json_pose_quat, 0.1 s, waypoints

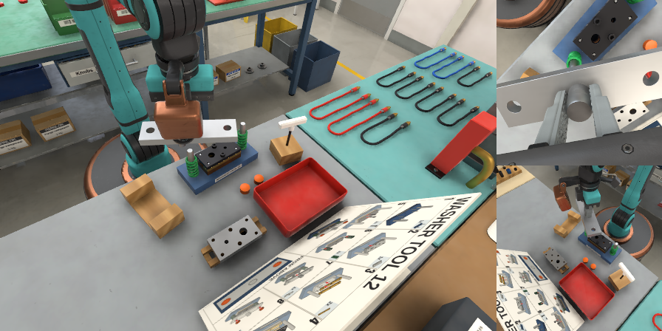R 491 64 203, 0 0 -100, 43 90 0, 25. Camera 892 -63 575, -51 37 -77, 52 85 6
{"arm": {"position": [0.491, 0.064, 0.203], "rotation": [0.000, -0.220, -0.976, -0.002], "gripper": 0.025}}

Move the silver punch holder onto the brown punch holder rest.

{"arm": {"position": [0.497, 0.042, 0.205], "rotation": [0.001, -0.304, -0.953, -0.002], "gripper": 0.000}}
